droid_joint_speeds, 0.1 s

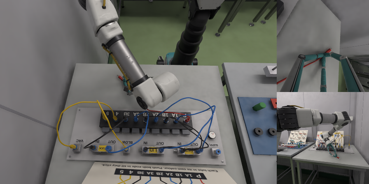R joints 102 53 -124 90 -94 106 48, 399 -441 12, -48 -51 -72, -88 33 35, 0, tips 0 -3 200, 4 5 200, -4 5 200. Torso joints 307. Base. Camera 762 -381 654, -43 0 -90, 3 100 -1

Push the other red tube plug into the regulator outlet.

[0.09, 0.03, 0.03, 0.05, 0.02, 0.09, -0.01, 0.81, 0.000, 0.000, 0.000, 0.000, 0.000, 0.000, 0.000, 0.000, 0.000, 0.000, 0.000, 0.000, 0.00]
